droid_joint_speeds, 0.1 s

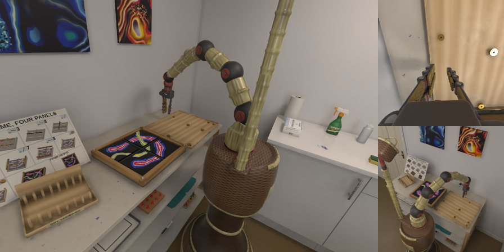R joints 20 38 20 70 1 52 71, 697 -233 949, 0 1 -100, -100 1 0, 33. Torso joints 265. Base. Camera -106 883 1515, 41 -79 -45, -86 -51 10

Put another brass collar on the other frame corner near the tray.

[0.29, 0.22, -0.11, -0.27, 0.00, 0.16, -0.29, 0.75, 0.000, 0.000, 0.000, 0.00]
